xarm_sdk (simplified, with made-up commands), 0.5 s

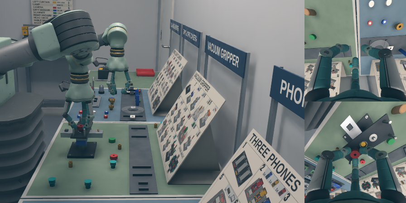R 355 6 111, 0 0 -100, 94 33 0, 25, tips 0 -21 147, 18 10 147, -18 10 147. L 467 325 149, 0 0 -100, -44 90 0, 35, tips 0 25 147, 23 -13 146, -22 -13 146. Base. Camera 504 -1087 523, 8 96 -28, 100 -7 4
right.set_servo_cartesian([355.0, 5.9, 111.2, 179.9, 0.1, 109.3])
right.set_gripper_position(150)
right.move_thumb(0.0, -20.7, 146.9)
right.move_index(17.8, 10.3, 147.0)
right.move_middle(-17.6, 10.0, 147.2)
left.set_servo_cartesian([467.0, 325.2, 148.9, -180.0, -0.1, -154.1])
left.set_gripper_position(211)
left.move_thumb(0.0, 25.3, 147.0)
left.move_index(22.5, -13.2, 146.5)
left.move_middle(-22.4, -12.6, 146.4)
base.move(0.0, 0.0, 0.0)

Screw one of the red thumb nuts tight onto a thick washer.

right.set_servo_cartesian([355.0, 6.0, 111.2, 180.0, 0.2, 83.7])
right.set_gripper_position(27)
right.move_thumb(0.0, -2.9, 139.0)
right.move_index(-3.2, -2.1, 135.3)
right.move_middle(4.2, -2.3, 134.7)
left.set_servo_cartesian([467.0, 325.3, 148.9, -180.0, -0.1, -154.1])
left.set_gripper_position(215)
left.move_thumb(0.0, 25.5, 147.0)
left.move_index(22.8, -13.4, 146.6)
left.move_middle(-22.7, -12.6, 146.5)
base.move(0.0, 0.2, 0.0)
